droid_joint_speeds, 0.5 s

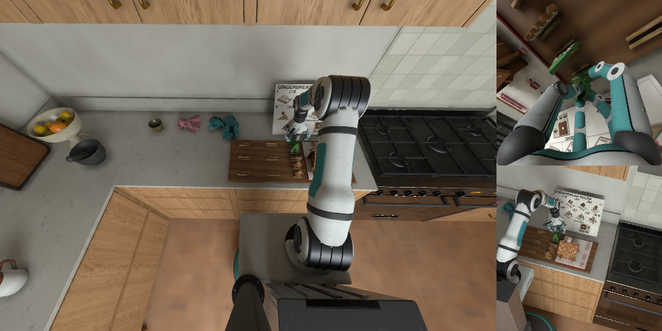R joints 6 48 86 -10 45 2, 664 -88 84, 0 -12 -99, 100 -1 0, 6, tips 0 -2 144, 36 -12 147, 7 13 145, -7 13 145, -43 -14 147. Torso joints 830. Camera 12 187 850, 51 1 -86, 1 -100 0

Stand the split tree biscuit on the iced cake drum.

[0.07, -0.05, -0.03, 0.02, 0.13, 0.50, 1.00, 0.000, 0.000, 0.000, 0.000, 0.000, 0.000, 0.000, 0.000, 0.000, 0.000, 0.000, 0.000, 0.000, 0.000, 0.000, 0.000]
